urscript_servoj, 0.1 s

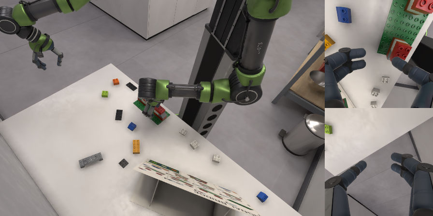R joints 0 51 24 -1 -115 -1, 646 -227 964, -1 0 -100, 100 1 -1, 46, tips 0 -33 146, 12 31 146, -12 31 146. L joints -25 -22 105 35 -101 63, 234 81 852, 1 -1 -100, -80 -60 0, 44, tips 0 31 129, 12 -30 131, -12 -30 131. Torso joints 776. Base. Camera 464 594 1629, -28 -53 -80, -94 34 11
servoj([0.0070, 0.8958, 0.4106, -0.0143, -2.0136, -0.0159]) # right
rq_move(161) # right
set_thumb([0.000, -0.033, 0.146]) # right
set_index([0.012, 0.031, 0.146]) # right
set_middle([-0.012, 0.031, 0.146]) # right
servoj([-0.4351, -0.3856, 1.8305, 0.6195, -1.7679, 1.1027]) # left
rq_move(167) # left
set_thumb([0.000, 0.031, 0.129]) # left
set_index([0.012, -0.030, 0.131]) # left
set_middle([-0.012, -0.030, 0.131]) # left
set_torso([0.776])
set_base([0.000, 0.000, 0.0000])

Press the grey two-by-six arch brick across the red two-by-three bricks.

servoj([0.0068, 0.8978, 0.4061, -0.0144, -2.0111, -0.0155]) # right
set_thumb([0.000, -0.033, 0.145]) # right
set_index([0.012, 0.030, 0.146]) # right
set_middle([-0.012, 0.030, 0.146]) # right
servoj([-0.2223, -0.2744, 1.7524, 0.6230, -1.7908, 1.1387]) # left
rq_move(164) # left
set_thumb([0.000, 0.031, 0.130]) # left
set_base([0.000, 0.000, -0.0002])
